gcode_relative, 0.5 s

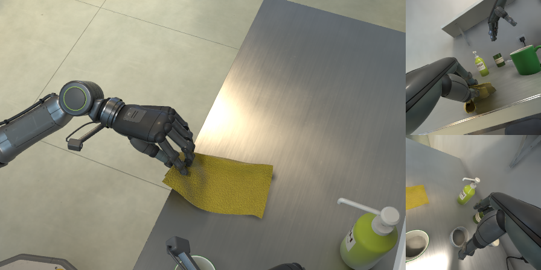R 645 -295 219, 0 0 -100, 100 0 0, 114, tips 18 -13 147, 25 124 148, 5 125 149, -15 125 145, -33 123 122. L 621 39 64, 40 -57 -72, -58 45 -68, 0, tips 19 -48 149, 28 -62 150, 5 -61 149, -15 -57 144, -33 -60 130. Camera 526 -393 965, 16 47 -87, 93 -38 -3

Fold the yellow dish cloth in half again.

T1 G91 G1 X0.0 Y0.1 Z0.0
T2 G91 G1 X32.6 Y-26.0 Z23.4 A11.9 B14.4 C0.4 S0.0
